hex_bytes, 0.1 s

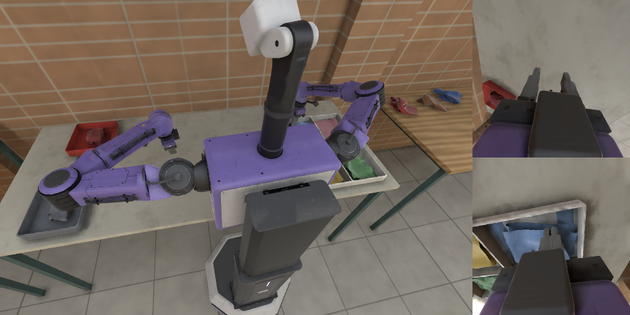R 351 802 955, -1 100 0, -20 0 98, 2. L -265 709 664, -6 94 34, 35 34 -87, 44. Base. Camera 1667, 2 76 65, 100 -3 0

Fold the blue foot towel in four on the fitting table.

8007DB7767F4830803FF880080080080080080087D800800800
